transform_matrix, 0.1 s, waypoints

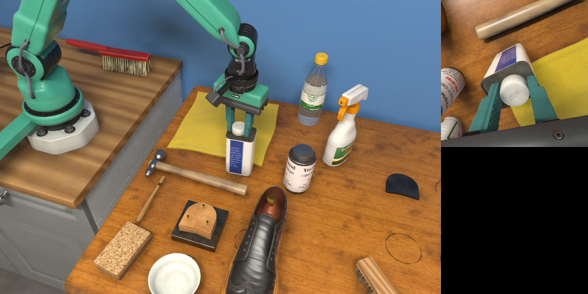R 445 80 939, 0 0 -100, -99 17 0, 33. Camera 604 -533 1498, -23 67 -70, 95 32 0
matrix: -0.172 -0.985 0.004 0.445 -0.985 0.172 0.001 0.080 -0.001 -0.004 -1.000 0.939; gripper: 0.033

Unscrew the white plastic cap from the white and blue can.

matrix: 0.442 -0.897 0.002 0.445 -0.897 -0.442 0.001 0.079 0.000 -0.003 -1.000 0.930; gripper: 0.000
